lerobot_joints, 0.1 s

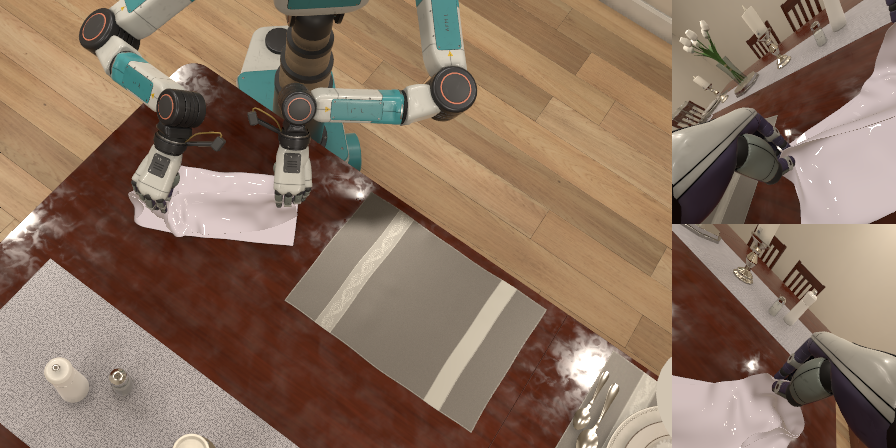R joints 17 54 -5 123 23 -92 56, 501 -398 103, 10 -7 -99, 83 -54 13, 0, tips 15 42 123, 21 53 121, 4 50 124, -13 47 120, -28 50 106. L joints 78 6 -88 102 31 -90 83, 496 -150 75, 7 -1 -100, -98 17 -7, 0, tips 16 -43 122, 20 -61 122, 4 -53 124, -12 -51 120, -28 -53 107. Torso joints 320. Camera 1191 -333 1557, -38 18 -91, 17 98 12
{"right_j1.pos": 17.5, "right_j2.pos": 54.3, "right_j3.pos": -5.2, "right_j4.pos": 123.0, "right_j5.pos": 23.3, "right_j6.pos": -92.0, "right_j7.pos": 55.7, "right_grip.pos": 0, "right_thumb_x.pos": 15.5, "right_thumb_y.pos": 41.9, "right_thumb_z.pos": 123.5, "right_index_x.pos": 20.8, "right_index_y.pos": 52.9, "right_index_z.pos": 120.5, "right_middle_x.pos": 3.8, "right_middle_y.pos": 50.3, "right_middle_z.pos": 124.5, "right_ring_x.pos": -12.7, "right_ring_y.pos": 47.4, "right_ring_z.pos": 119.8, "right_little_x.pos": -28.1, "right_little_y.pos": 50.0, "right_little_z.pos": 105.8, "left_j1.pos": 77.7, "left_j2.pos": 6.3, "left_j3.pos": -87.7, "left_j4.pos": 102.1, "left_j5.pos": 31.3, "left_j6.pos": -89.7, "left_j7.pos": 83.5, "left_grip.pos": 0, "left_thumb_x.pos": 15.5, "left_thumb_y.pos": -43.3, "left_thumb_z.pos": 122.0, "left_index_x.pos": 20.5, "left_index_y.pos": -61.3, "left_index_z.pos": 122.4, "left_middle_x.pos": 4.3, "left_middle_y.pos": -52.6, "left_middle_z.pos": 124.1, "left_ring_x.pos": -12.3, "left_ring_y.pos": -51.3, "left_ring_z.pos": 119.7, "left_little_x.pos": -27.6, "left_little_y.pos": -53.1, "left_little_z.pos": 106.8, "t1.pos": 319.8}

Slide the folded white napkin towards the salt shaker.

{"right_j1.pos": 17.4, "right_j2.pos": 55.2, "right_j3.pos": -3.9, "right_j4.pos": 123.1, "right_j5.pos": 24.7, "right_j6.pos": -91.1, "right_j7.pos": 54.5, "right_grip.pos": 0, "right_thumb_x.pos": 16.5, "right_thumb_y.pos": 56.6, "right_thumb_z.pos": 117.6, "right_index_x.pos": 20.7, "right_index_y.pos": 47.8, "right_index_z.pos": 118.5, "right_middle_x.pos": 4.5, "right_middle_y.pos": 44.1, "right_middle_z.pos": 121.4, "right_ring_x.pos": -12.6, "right_ring_y.pos": 47.8, "right_ring_z.pos": 119.8, "right_little_x.pos": -28.0, "right_little_y.pos": 50.1, "right_little_z.pos": 105.8, "left_j1.pos": 78.2, "left_j2.pos": 6.2, "left_j3.pos": -87.3, "left_j4.pos": 102.5, "left_j5.pos": 31.1, "left_j6.pos": -90.3, "left_j7.pos": 83.4, "left_grip.pos": 0, "left_thumb_x.pos": 16.2, "left_thumb_y.pos": -54.7, "left_thumb_z.pos": 117.2, "left_index_x.pos": 21.1, "left_index_y.pos": -57.8, "left_index_z.pos": 121.6, "left_middle_x.pos": 4.6, "left_middle_y.pos": -47.0, "left_middle_z.pos": 121.6, "left_ring_x.pos": -12.3, "left_ring_y.pos": -50.9, "left_ring_z.pos": 119.7, "left_little_x.pos": -27.6, "left_little_y.pos": -53.2, "left_little_z.pos": 107.2, "t1.pos": 319.7}
